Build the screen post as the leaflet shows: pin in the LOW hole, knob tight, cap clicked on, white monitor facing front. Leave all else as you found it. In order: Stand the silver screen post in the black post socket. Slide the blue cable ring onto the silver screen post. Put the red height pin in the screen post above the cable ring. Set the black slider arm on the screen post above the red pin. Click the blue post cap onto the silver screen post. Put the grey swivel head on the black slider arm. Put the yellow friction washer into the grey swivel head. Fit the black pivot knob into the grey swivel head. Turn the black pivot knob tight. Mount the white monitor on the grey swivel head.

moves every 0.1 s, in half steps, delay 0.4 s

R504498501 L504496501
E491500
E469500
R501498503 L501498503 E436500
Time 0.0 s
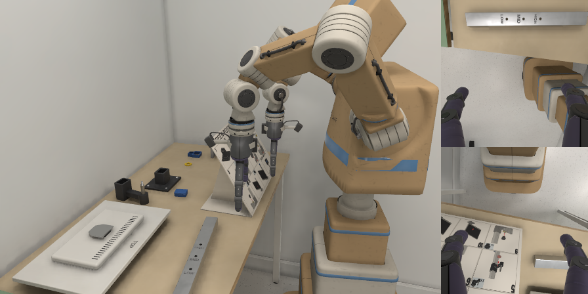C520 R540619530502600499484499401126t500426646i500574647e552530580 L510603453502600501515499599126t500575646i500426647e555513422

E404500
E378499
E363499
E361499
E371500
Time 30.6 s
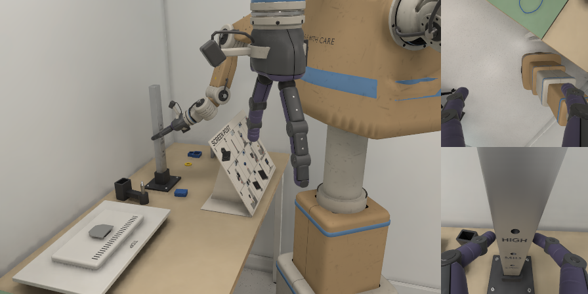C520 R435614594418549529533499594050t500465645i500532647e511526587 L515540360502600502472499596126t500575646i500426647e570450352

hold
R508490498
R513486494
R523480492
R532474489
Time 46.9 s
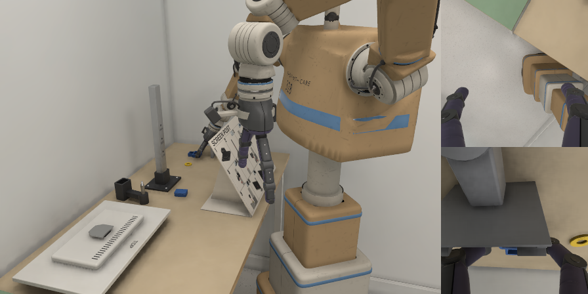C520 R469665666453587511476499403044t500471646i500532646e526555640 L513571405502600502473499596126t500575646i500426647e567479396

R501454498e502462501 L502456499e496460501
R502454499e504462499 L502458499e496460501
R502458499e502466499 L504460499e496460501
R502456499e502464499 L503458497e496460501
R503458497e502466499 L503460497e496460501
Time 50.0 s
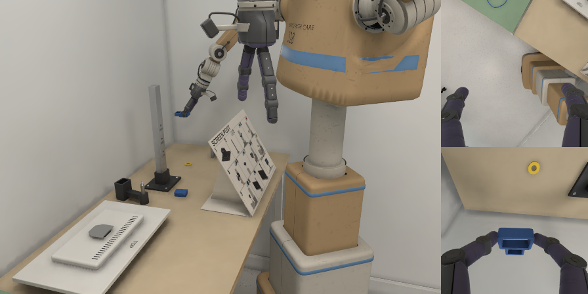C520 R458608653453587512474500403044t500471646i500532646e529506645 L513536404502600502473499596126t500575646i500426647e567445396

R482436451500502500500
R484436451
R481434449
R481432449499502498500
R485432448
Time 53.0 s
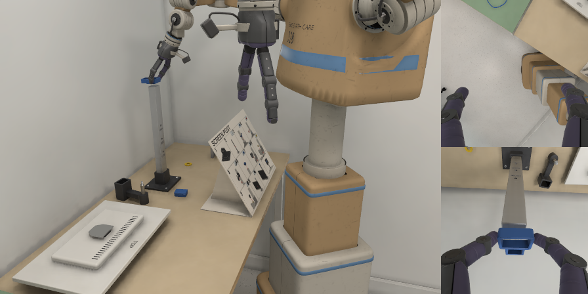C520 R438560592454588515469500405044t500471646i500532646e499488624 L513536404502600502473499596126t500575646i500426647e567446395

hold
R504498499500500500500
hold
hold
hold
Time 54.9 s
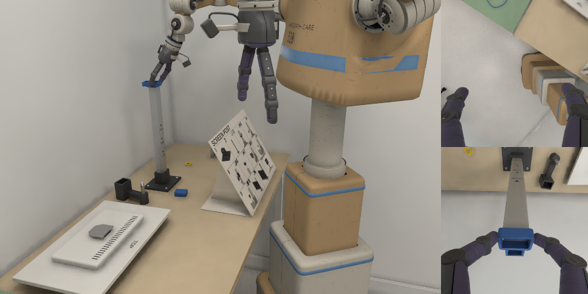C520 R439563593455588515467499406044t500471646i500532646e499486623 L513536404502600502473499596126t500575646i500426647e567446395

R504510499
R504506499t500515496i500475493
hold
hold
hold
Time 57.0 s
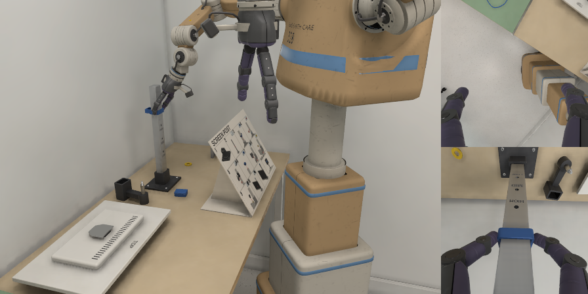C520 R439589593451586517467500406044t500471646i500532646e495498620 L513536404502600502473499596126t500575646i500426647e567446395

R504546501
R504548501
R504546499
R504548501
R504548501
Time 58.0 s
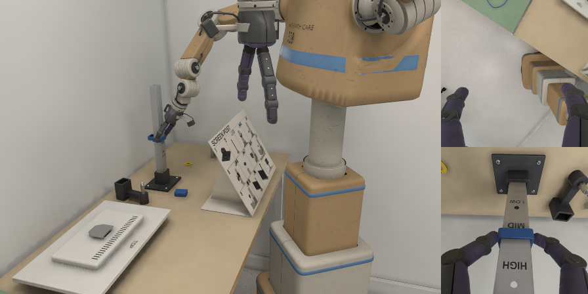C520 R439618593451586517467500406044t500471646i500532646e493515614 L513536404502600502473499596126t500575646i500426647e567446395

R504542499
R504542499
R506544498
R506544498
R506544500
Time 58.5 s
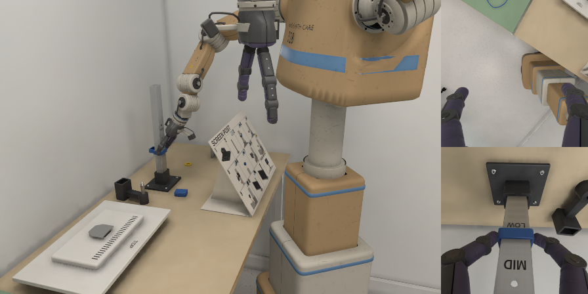C520 R439632593451586517467500406044t500471646i500532646e493525608 L513536404502600502473499596126t500575646i500426647e567446395

R504538501
R504532501
R504526501
R504516501
R506508500
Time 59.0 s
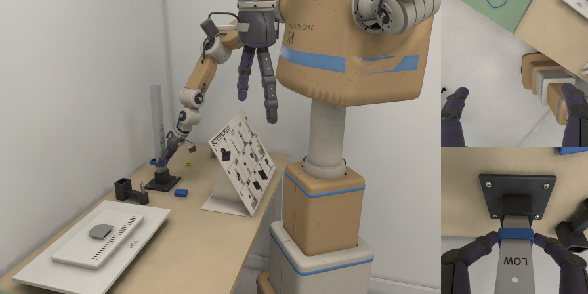C520 R439645593451585517467500406044t500471646i500532646e495535601 L513536404502600502473499596126t500575646i500426647e567446395

hold
hold
Rt500511497i500481495
Rt500504499i500493499
Rt500499500i500501500
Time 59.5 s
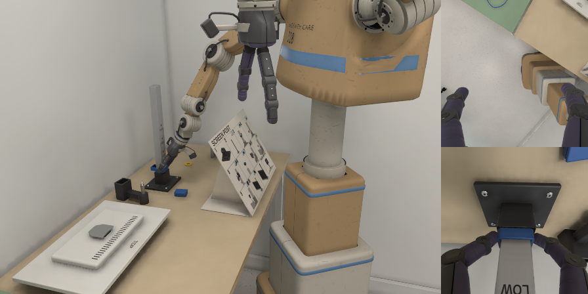C520 R439650593451585517467499406044t500471646i500532646e497541596 L513536404502600502473499596126t500575646i500426647e567446395

Rt500497500i500503500
R504498501t500495500i500505500
Rt500492500i500506500
Rt500494500
Ri500501500
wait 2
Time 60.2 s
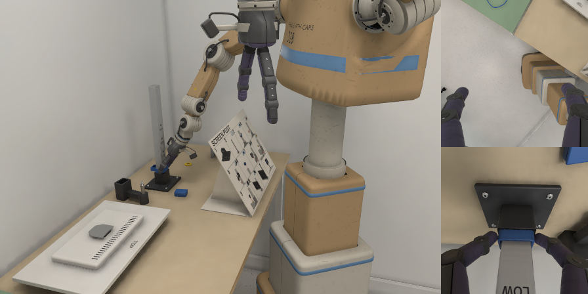C520 R439650593451586517467499406050t500468646i500535646e497541596 L513536404502600502473499596126t500575646i500426647e567446395

R506492500
R512486499
R520474496499500496500
R528466496496500495500e485462529
R537458500496500495500
R543454506498502492500
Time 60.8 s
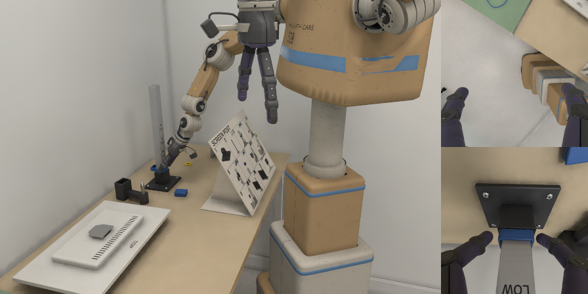C520 R440650593451586517467500406060t500462646i500538646e497541597 L513536404502600502473499596126t500575646i500426647e567446395

R545458518495502491500
R543464533495504491500
R540474551496506493500
R535484565494508493500
R535492577494508493500
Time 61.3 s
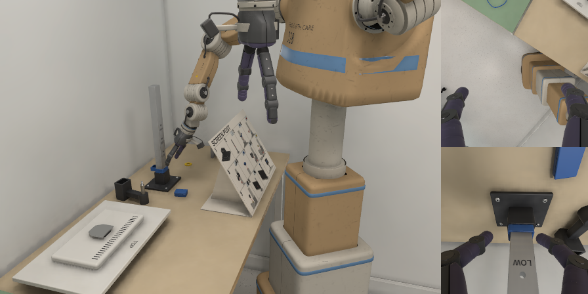C520 R449640593456588515466499406060t500461646i500538646e495531607 L513536404502600502473499596126t500575646i500426647e567446395

R534496584494508493500
R534498584494510493500
R533500586494510493500
R533500586494510493500
R534498582494508493500
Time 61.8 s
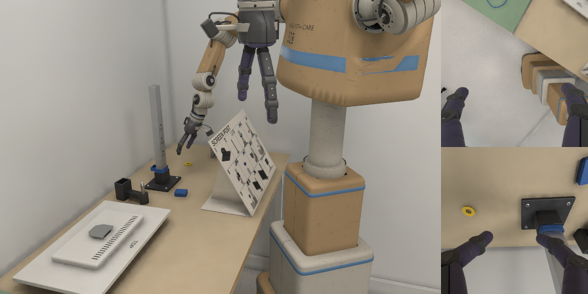C520 R459636610463592513460497408060t500461646i500538646e502523622 L513536404502600502473499596126t500575646i500426647e567446395

R536498583492510494500
R538498581492510494500
R543500577494508495500
R547500568496508495500
R555498561496508495500
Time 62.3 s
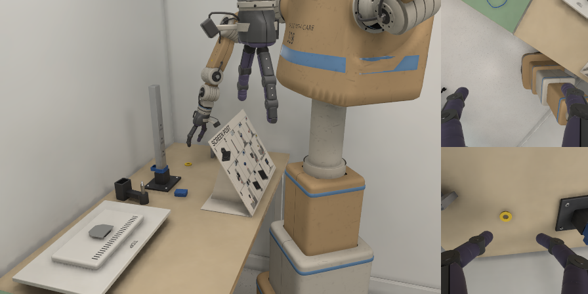C520 R468636633470595511452494413060t500461646i500538646e511519632 L513536405502600502473499596126t500575646i500426647e567446395

R561496553494506495500
R568498547495506497500
R575498543497506497500
R580500539497506497500
R584500538495506497500
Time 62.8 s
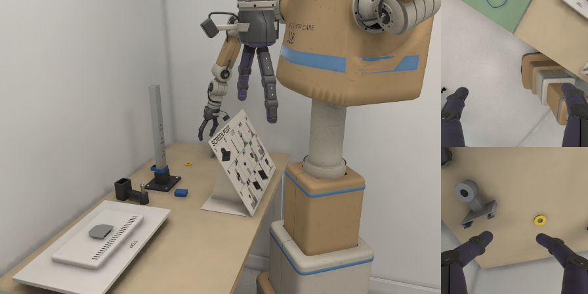C520 R479637650475596508445493417060t500461646i500538646e519518637 L513536405502600502473499596126t500575646i500426647e567446395

R586500531495506497500
R585502521497508497500
R582504510498508499500
R584504501496508499500
R583506486496508501500
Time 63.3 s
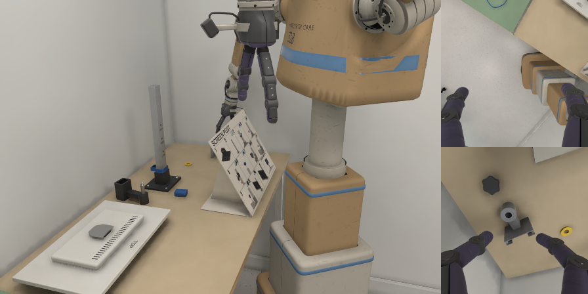C520 R502638663479598505439491421060t500461646i500538646e526517642 L513536405502600502473499596126t500575646i500426647e567446395

R585510476499508502500
R580514469499508502500e525520501
R577518463498506501500e522528498
R569522464498506501500e519534493
R555524466499504502500
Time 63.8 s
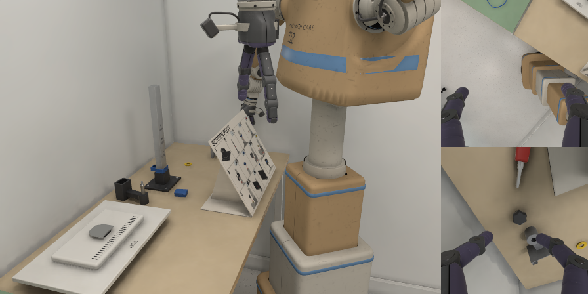C520 R522639664480598504434490426060t500461646i500538646e532518643 L513536405502600502473499596126t500575646i500426647e567446395

R544524471
R533522476500502500500
R520518482
R511512488
R507504494
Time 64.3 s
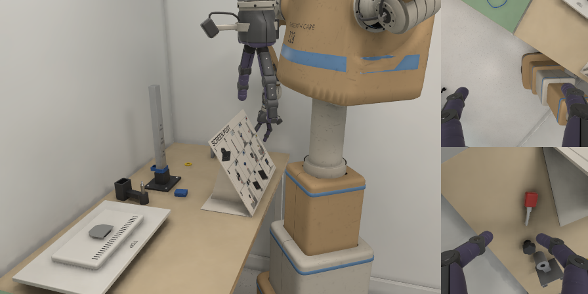C520 R542646654479598503430487430060t500461646i500538646e538526642 L513536405502600502473499596126t500575646i500426647e567446395

hold
hold
hold
R499500498t500505500i500495500
R499506496502498499500
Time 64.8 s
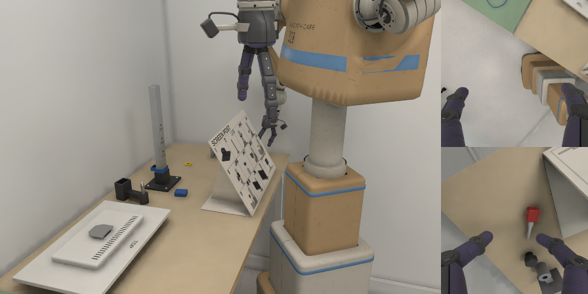C520 R546650651479598504429488430060t500461646i500538646e540531640 L513536405502600502473499596126t500575646i500426647e567446395

R497512490504496499500t500505500i500495500
R494516487506496498500i500496500
R494518485506496498500t500507499i500489499
R496518485506496498500t500503500i500495500
R495516483t500499500i500502500
R494514481
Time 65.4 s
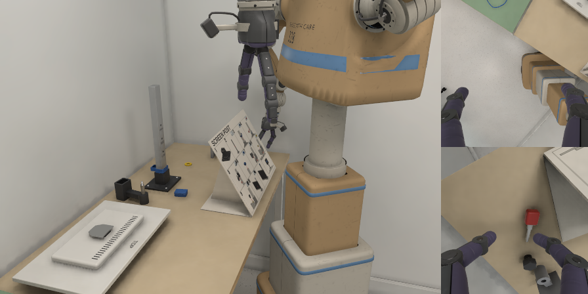C520 R545652650480598504430489429051t500466646i500534646e539533639 L513536405502600502473499596126t500575646i500426647e567446395

R496510485
R498506492
R501502496
hold
hold
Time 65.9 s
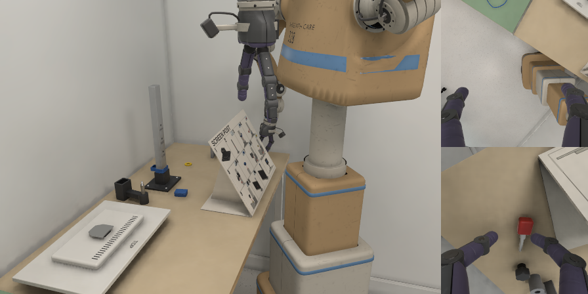C520 R543657646481598507432492427045t500469646i500530646e538537636 L513536405502600502473499596126t500575646i500426647e567446395

R501498498
R499502498
R499506496
R499508496
R501510498
R503512497
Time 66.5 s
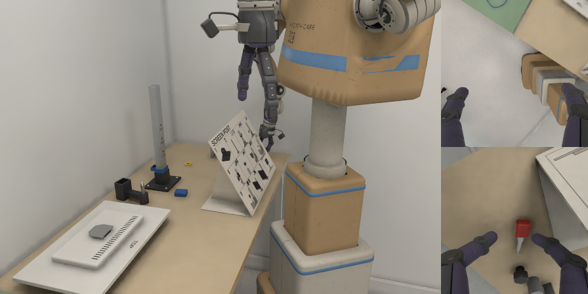C520 R542659645481598507432492427047t500468646i500532646e538538636 L513536405502600502473499596126t500575646i500426647e567446395

R502512499
R502510499
R501508498
R502506499
R502502499
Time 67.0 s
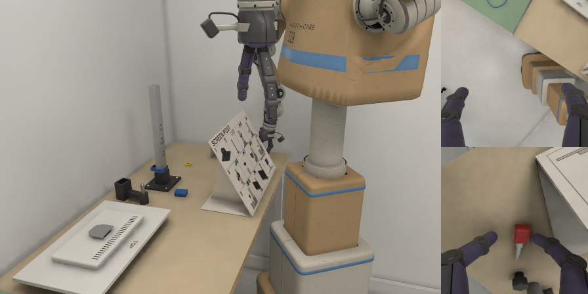C520 R542662644481598507432492427047t500468646i500532646e539541634 L513536405502600502473499596126t500575646i500426647e567446395

Rt500499501
Rt500498501
hold
hold
R502504499t500498501
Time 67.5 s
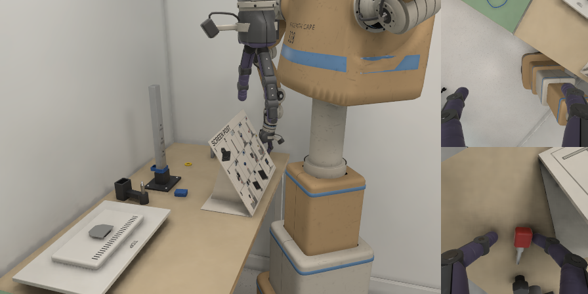C520 R542664644481598508432493427047t500469645i500532646e540543633 L513536404502600502473499596126t500575646i500426647e567446395

R500506500
Rt500497501
Rt500496501
hold
Rt500496501
Rt500502501i500496500
Rt500503501
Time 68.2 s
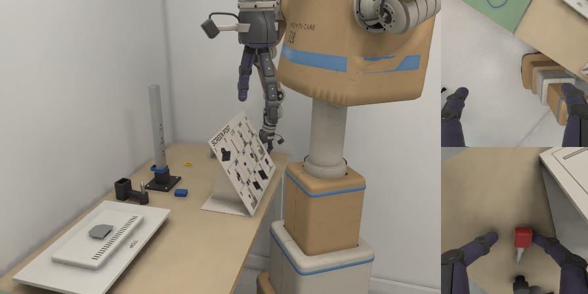C520 R542664644482598508432493427046t500469646i500532646e540543632 L513536404502600502473499596126t500575646i500426647e567446395

Rt500504501i500496501
Rt500504500i500496500
Rt500505500i500495500
Ri500495500
Ri500495500
Rt500505500i500495500
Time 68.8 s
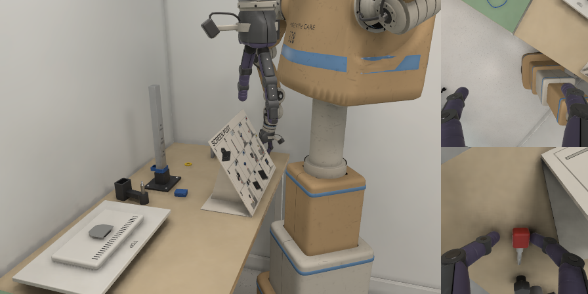C520 R542664645482598509432494427041t500471646i500529646e540543633 L513536404502600502473499596126t500575646i500426647e567446395

Ri500495500
Rt500500501i500495500
Rt500499500i500495500
Ri500495500
Ri500495500
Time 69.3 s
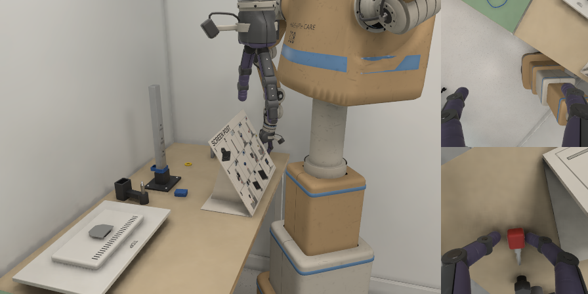C520 R543664645482598509432494427032t500473646i500521647e540543633 L513536404502600502473499596126t500575646i500426647e566446395

Ri500495500
Rt500499500i500495500
Ri500495500
Ri500494500
Rt500502500i500495498
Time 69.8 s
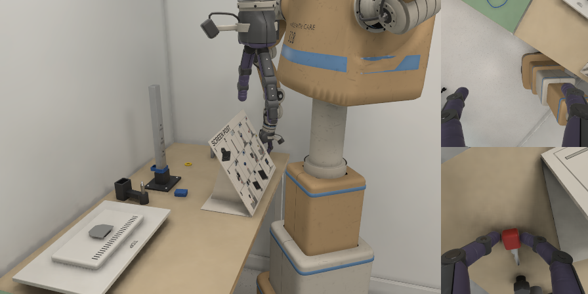C520 R542664645482598509432494427026t500471646i500514647e539543632 L513536404502600502473499596126t500575646i500426647e566446395

Rt500511498i500484492
R499504496t500520495i500475485
Rt500522493i500473483
Rt500522493i500474485
hold
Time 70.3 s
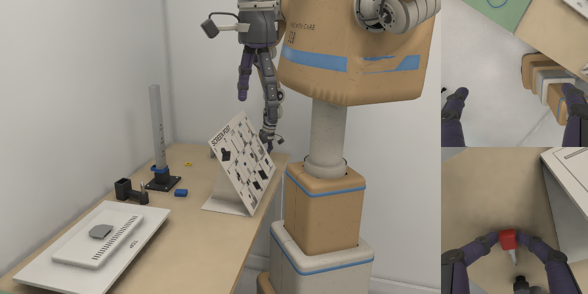C520 R542664644482598508432494427022t500471645i500509647e540543632 L513536404502600502473499596126t500575646i500426647e567446395

hold
R497500497
R497494497
R501486502
R502478508t500515496i500481490
R503474512t500509498i500489495
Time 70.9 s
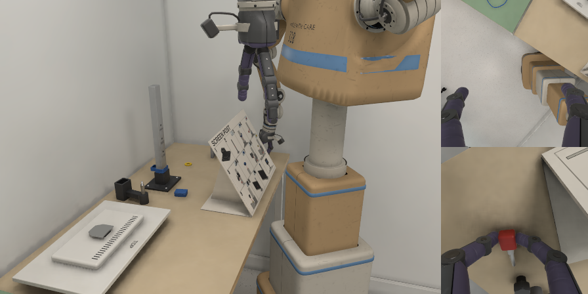C520 R542664645482598509432494427018t500472645i500507645e540543632 L513536404502600502473499596126t500575646i500426647e566446395

R504474513
R502474516
R504474515
R502476514e490484509
R502478514
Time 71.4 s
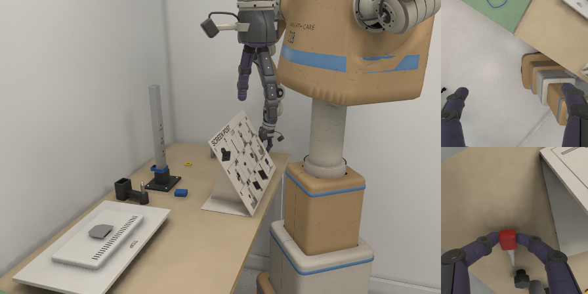C520 R542661646481598508432492427019t500472645i500508646e539540635 L513536405502600502473499596126t500575646i500426647e567446395

R501484510
R502488508
hold
hold
hold
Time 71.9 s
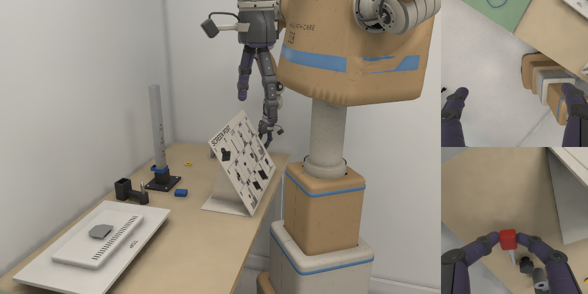C520 R542655650481598507432492427019t500472645i500508646e538534638 L513536405502600502473499596126t500575646i500426647e567446396

hold
hold
R499498498
hold
Ri500489496
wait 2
R501492502
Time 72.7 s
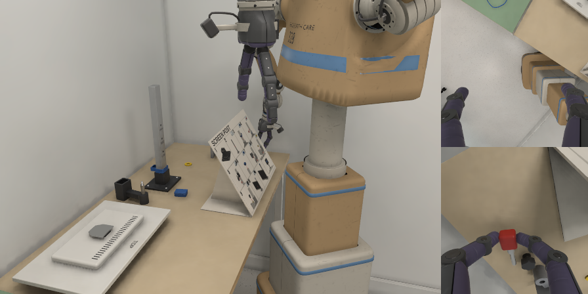C520 R542654651481598507432492427019t500472645i500508646e538533638 L513536405502600502473499596126t500575646i500426647e567446396

R497486505
R493480510
R486472517
R479466523500498500500
R471460529500496500500
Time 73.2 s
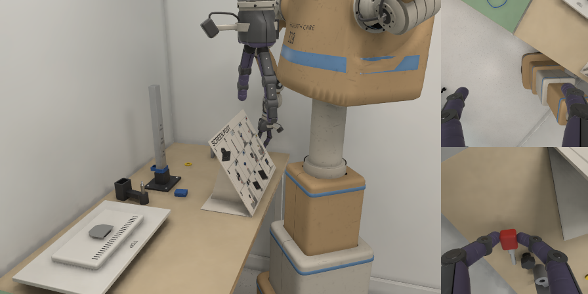C520 R541653652481598507432492427020t500473645i500509647e537533639 L513536405502600502473499596126t500575646i500426647e567446396

R459460532500494500500
R451464531500492500500
R445472526501488502500
R438476524501486502500
R434478525502486501500
